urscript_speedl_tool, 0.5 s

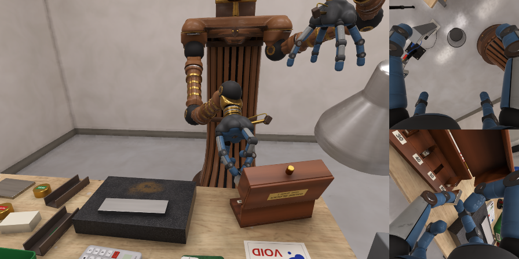R 125 378 600, 1 68 -74, -94 -24 -24, 4, tips 0 -11 179, 34 0 132, -1 13 181, -34 0 132. L 434 89 800, 0 100 0, -99 0 14, 195, tips 0 110 179, 110 0 179, 0 -110 179, -110 0 179. Camera 484, -1 37 93, 100 3 0

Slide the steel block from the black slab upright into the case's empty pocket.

speedl(in_tool([0.013, -0.089, 0.007, 0.15, -0.11, 0.37]), a=5) # right
rq_move(255) # right
set_thumb([0.000, 0.000, 0.000]) # right
set_index([0.000, 0.000, 0.000]) # right
set_middle([0.000, 0.000, 0.000]) # right
set_ring([0.000, 0.000, 0.000]) # right
speedl(in_tool([0.000, 0.000, 0.000, 0.00, 0.00, 0.00]), a=5) # left
rq_move(0) # left
set_thumb([0.000, 0.000, 0.000]) # left
set_index([0.000, 0.000, 0.000]) # left
set_middle([0.000, 0.000, 0.000]) # left
set_ring([0.000, 0.000, 0.000]) # left
